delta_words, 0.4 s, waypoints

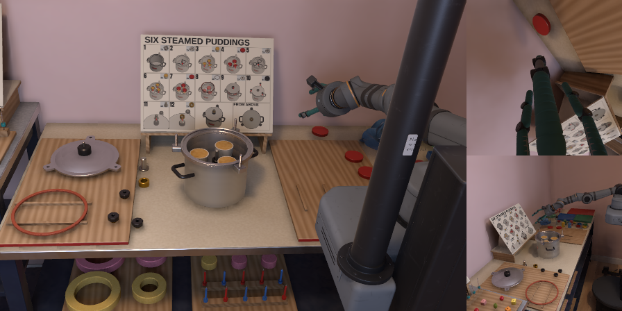R 311 714 1444, -18 56 81, 13 83 -55, 83. Base. Camera 864, 4 54 84, 100 -7 0

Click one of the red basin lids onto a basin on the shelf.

R right 59 down 92 away 78 tipaway 2 cw 17 B500500500
